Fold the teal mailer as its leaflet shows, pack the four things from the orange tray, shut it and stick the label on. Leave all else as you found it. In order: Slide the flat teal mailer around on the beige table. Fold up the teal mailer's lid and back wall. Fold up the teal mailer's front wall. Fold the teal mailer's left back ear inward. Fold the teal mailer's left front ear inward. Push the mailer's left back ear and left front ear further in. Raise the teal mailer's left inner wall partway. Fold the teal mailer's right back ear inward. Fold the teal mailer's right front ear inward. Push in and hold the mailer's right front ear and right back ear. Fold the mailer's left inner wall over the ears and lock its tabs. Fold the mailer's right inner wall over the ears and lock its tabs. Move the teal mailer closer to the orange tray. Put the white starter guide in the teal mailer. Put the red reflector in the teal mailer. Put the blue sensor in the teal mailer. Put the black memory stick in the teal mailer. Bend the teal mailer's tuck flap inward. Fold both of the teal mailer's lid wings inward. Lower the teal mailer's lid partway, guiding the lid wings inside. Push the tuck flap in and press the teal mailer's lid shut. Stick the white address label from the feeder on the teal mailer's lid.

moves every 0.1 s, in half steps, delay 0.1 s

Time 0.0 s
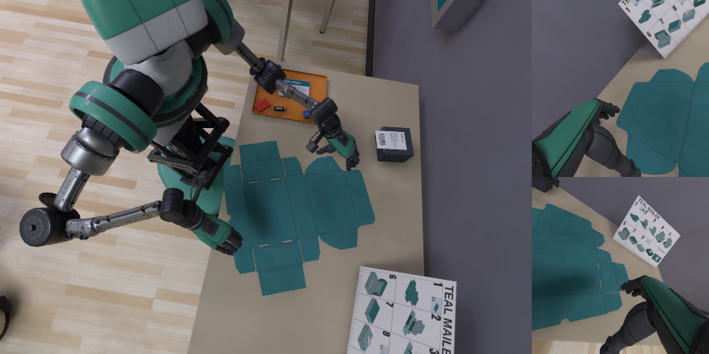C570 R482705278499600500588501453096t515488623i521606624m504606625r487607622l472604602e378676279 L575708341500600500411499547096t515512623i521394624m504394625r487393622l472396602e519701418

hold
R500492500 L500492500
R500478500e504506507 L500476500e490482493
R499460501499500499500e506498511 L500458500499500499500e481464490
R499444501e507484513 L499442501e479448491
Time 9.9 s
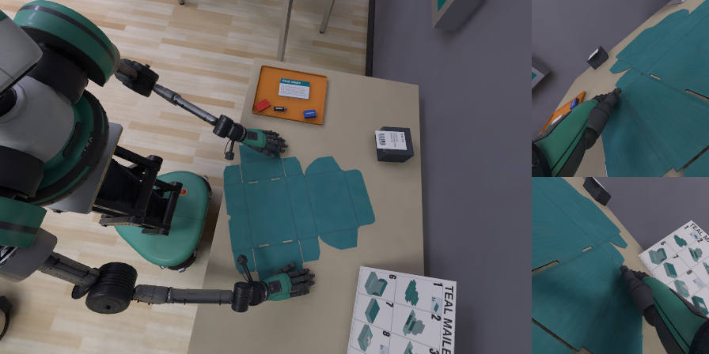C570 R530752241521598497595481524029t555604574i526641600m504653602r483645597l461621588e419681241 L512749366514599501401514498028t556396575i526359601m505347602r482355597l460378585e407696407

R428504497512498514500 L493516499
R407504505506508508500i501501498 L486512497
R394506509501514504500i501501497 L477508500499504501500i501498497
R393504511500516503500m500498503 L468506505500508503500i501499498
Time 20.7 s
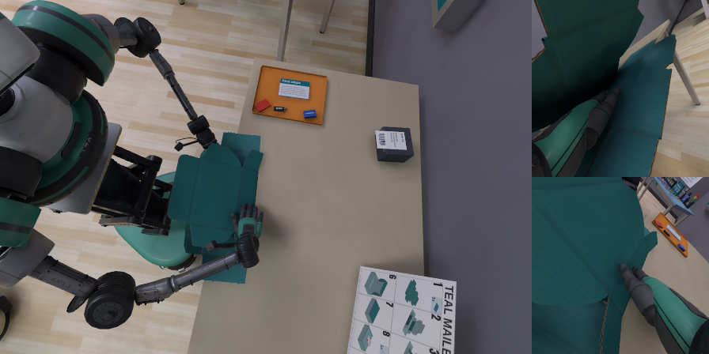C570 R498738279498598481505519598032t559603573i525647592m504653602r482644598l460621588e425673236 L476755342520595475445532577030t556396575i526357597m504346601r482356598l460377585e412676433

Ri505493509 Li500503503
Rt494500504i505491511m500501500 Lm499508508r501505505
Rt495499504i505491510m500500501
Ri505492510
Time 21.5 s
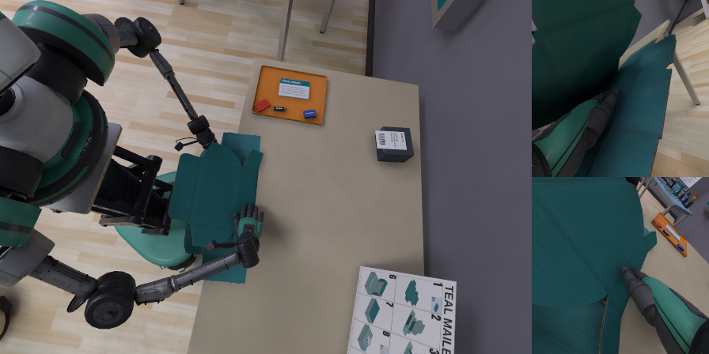C570 R498737279498598482506518598031t553604576i526646594m504653602r482644598l460621588e425673236 L476755342519595475445532577030t556396575i527356597m504346601r482355598l460377585e412676433

Rt500499501i505489511 Lm499509509r500503504
Rt501500500i505488512 Li500504504m499509509
Rt502500499i505489510l499504495 Lr500504504
Rt502500499i505488511
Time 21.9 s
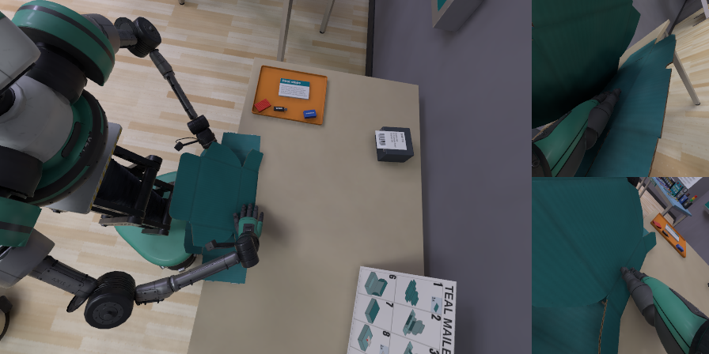C570 R498737279499598482506518598030t553604576i526645596m504653602r482644598l461618591e424673236 L476755342519595474445532577030t556396575i527357597m504346601r482355598l460377585e412676433

Rt502500499i505490509 Li500502502
Rt502500499i505489510 Lm499509510r500504503
Ri506492507
Rt501500499i506491508 Lm499510510
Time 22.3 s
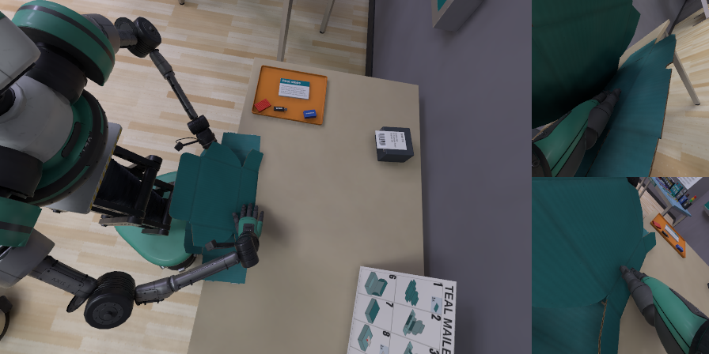C570 R498737279499598482506518598030t556604575i526644596m504653602r482644598l460621588e424673236 L476755342519595475445532577030t556396575i527356597m504346601r482355597l460377585e412676433

Rt500500499i506493506 Lr501506505
Rt501500499i506493506
Rt500500499i506495504
Ri506494505 Lr500504504
Rt499500500i507496503 Lm499510510r500504505
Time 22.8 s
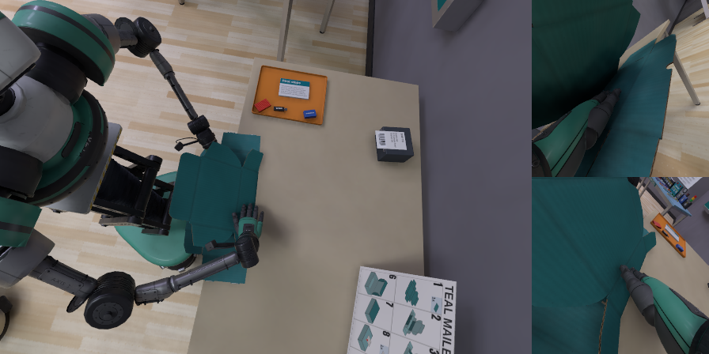C570 R498737279499598482506518598031t556604574i527646594m504653602r482644598l460621588e424673236 L476755342519595475445532577030t556396575i527357597m504346601r482356597l460377585e412676433

Ri507495503
Ri507496503
Rt499501501i507496502 Lr500505506
Ri506493506
Ri506491509
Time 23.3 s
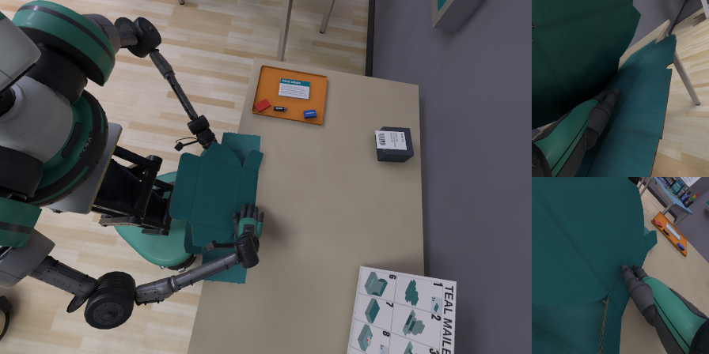C570 R498738278498598481506519598031t555605573i528648589m504653602r482644598l460621588e425673236 L476755342520595474445532577030t556396575i527357597m505346601r482356598l460377585e412676433

Rt500499502i506492509 Lr500503504
Rt500498503i506492510
Ri505491511
Ri505491511 Lm499511511r500503503
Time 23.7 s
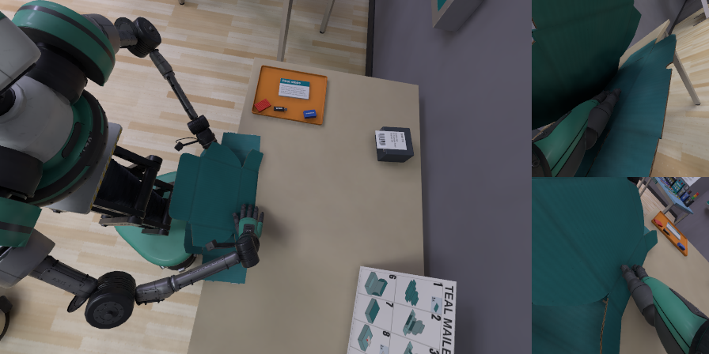C570 R498738279498598481506519598031t555604574i527647590m504653602r482644598l460621588e425673236 L476755342520595474445532577030t556396575i527357597m505346601r482355598l460377585e412676433

Rt501498502i505490512 Lr500504504
Rt500499502i505490512 Lr500502503
Ri505488513 Lr500503503
Rt499500502 Li499502502r500503503
Rt501499501i505488513 Lr500504504
Ri505488513 Lr500503503
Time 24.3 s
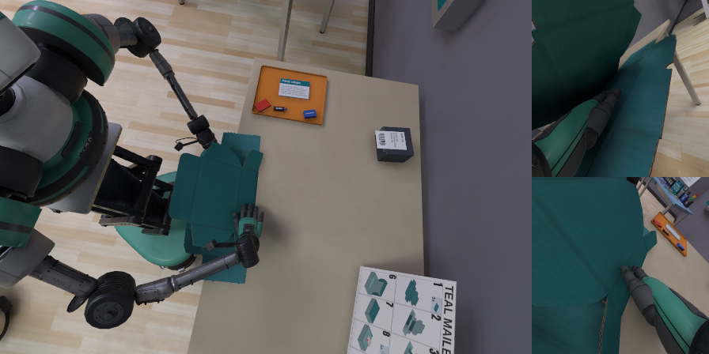C570 R498738279498598481506519598031t554604575i527647592m504653602r482644598l460621588e425673236 L476755342520595474445532577030t556396575i527357597m505346601r483355598l460377585e412676433

Ri505487514l500499500
Rt500500501
Rt502499500i504486515
Rt502499500i504488513l499504495 Lr500502503
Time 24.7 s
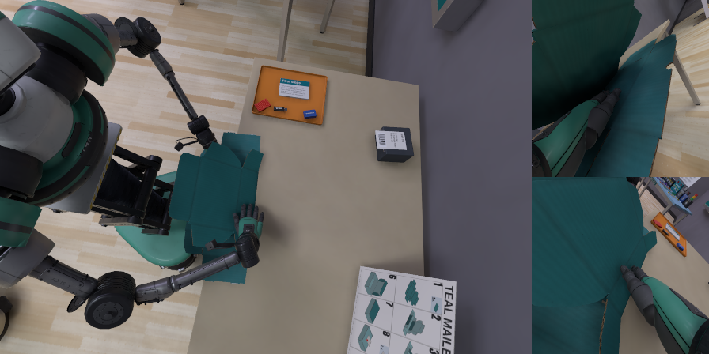C570 R498738279498598482506519598031t555604575i527647593m504653602r482644598l461618591e424673236 L476755342520595474445532577030t556396575i527357597m505346601r483356598l460377585e412676433

Rt501500500i504487514
Ri504486515 Li500501502
Ri504485515 Lm498512512r500502502
Rt502499500i504485515
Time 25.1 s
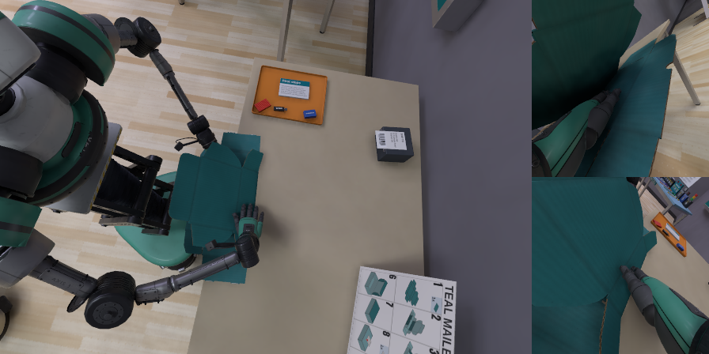C570 R498737279498598482506518598031t555604575i527646593m504653602r482644598l460620588e424673236 L476755342520595475445532577030t556396575i527356597m505346601r482355598l460377585e412676433

Ri504485515 Li499502502
Ri504484516 Li499503503
Rt502500499i504483516
Li500501501r500503502
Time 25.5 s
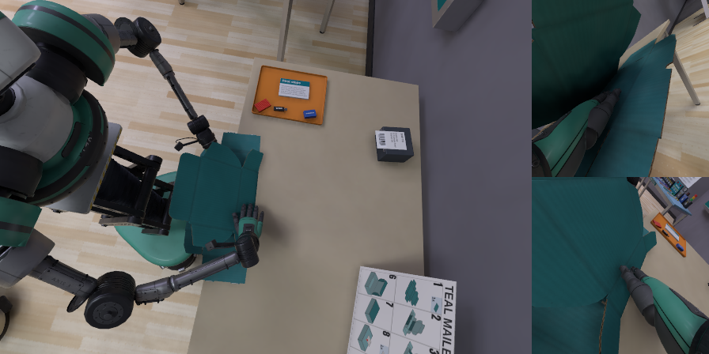C570 R498737279499598482506518598031t556603575i527646594m504653602r482644598l460621588e424673236 L476755342520595474445532577030t556396575i526357597m504346601r482355598l460377585e412676433

Rt501500499i504483516 Li500502502
Rt499500500i504482517l500502497
R494518494i504482517 Li500502502r500504504
R497494494t499500500i504481517 Lm499513512r500503503
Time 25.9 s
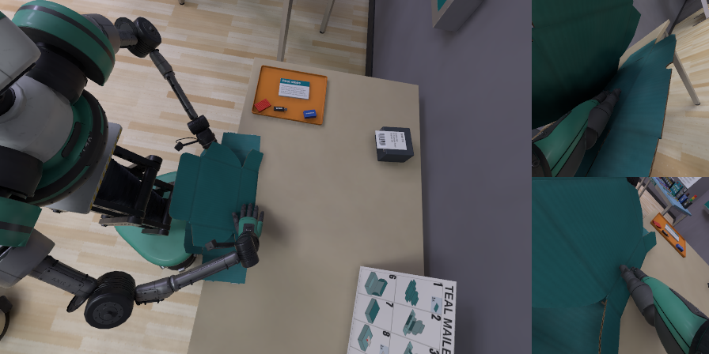C570 R498737279499598482506518598031t556604574i527645595m504653602r482644598l461620588e424673236 L476755342519595474445532577030t556396575i527357597m504346601r482356597l460377585e412676433

R504468490487496499500
R535458475494498497500i505483514
R567462462503502497500 Lr500503503
R588482452503510497500i501500500 Lm498513512
